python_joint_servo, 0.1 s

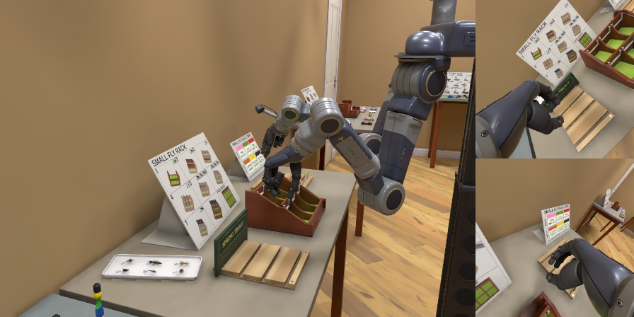R joints -39 38 18 76 -50 -92 83, 581 -88 189, 28 8 -96, 41 -91 5, 16, tips 15 31 125, 24 62 125, 6 62 126, -10 40 66, -22 39 59. L joints 46 21 5 113 34 -112 -46, 376 394 220, 0 0 -100, -97 24 0, 24, tips 15 -27 124, 23 -66 126, 7 -66 125, -10 -40 66, -22 -39 59. Torso joints 722. Base. Camera 112 1344 576, 37 -89 -26, -93 -38 0
right.servo_j([-0.689, 0.664, 0.318, 1.335, -0.880, -1.602, 1.448])
right.gripper.move(0.016)
right.move_thumb(0.015, 0.031, 0.125)
right.move_index(0.024, 0.062, 0.125)
right.move_middle(0.006, 0.062, 0.126)
right.move_ring(-0.010, 0.040, 0.066)
right.move_little(-0.022, 0.039, 0.059)
left.servo_j([0.802, 0.367, 0.089, 1.968, 0.598, -1.954, -0.797])
left.gripper.move(0.024)
left.move_thumb(0.015, -0.027, 0.124)
left.move_index(0.023, -0.066, 0.126)
left.move_middle(0.007, -0.066, 0.125)
left.move_ring(-0.010, -0.040, 0.066)
left.move_little(-0.022, -0.039, 0.059)
torso.move(0.722)
base.move(0.000, 0.000, 0.000)

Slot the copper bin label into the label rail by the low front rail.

right.servo_j([-0.506, 0.623, 0.171, 1.367, -0.748, -1.533, 1.301])
right.move_index(0.024, 0.062, 0.126)
right.move_middle(0.006, 0.063, 0.125)
right.move_ring(-0.010, 0.040, 0.067)
right.move_little(-0.021, 0.038, 0.059)
left.servo_j([0.803, 0.367, 0.089, 1.968, 0.597, -1.954, -0.798])
left.move_index(0.023, -0.067, 0.126)
left.move_ring(-0.010, -0.040, 0.065)
